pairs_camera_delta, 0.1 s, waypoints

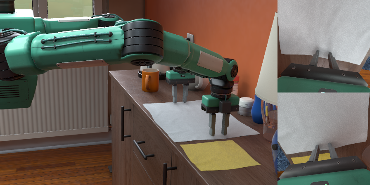R 259 127 1281, -2 96 27, 97 -5 24, 32. L 168 30 1618, -1 96 28, -97 6 -24, 32. Camera 1296, 1 -96 -28

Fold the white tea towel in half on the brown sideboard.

R: position x=+0 y=+5 z=+1 rotation rx=+0.2 ry=-0.5 rz=+0.0 | L: position x=+0 y=+5 z=+1 rotation rx=+0.0 ry=+0.0 rz=-0.1
